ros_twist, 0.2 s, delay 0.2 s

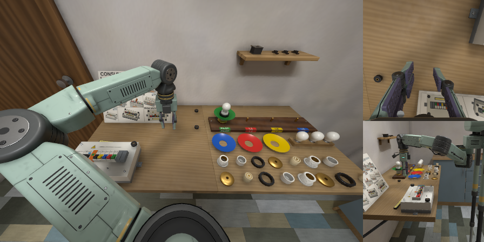R 658 63 118, -1 1 -100, -10 100 1, 39. Base. Head 0 42. Camera 240 0 516, 74 0 -67, 0 -100 0

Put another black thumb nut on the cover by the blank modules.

twist: {linear: {x: 0.100, y: -0.170, z: -0.047}, angular: {x: -0.04, y: 0.01, z: 0.63}}
gripper: {position: 0.039}
cmd_vel: {linear: {x: 0.000, y: 0.000}, angular: {z: 0.00}}
head: {pan: 0.00, tilt: 0.00}
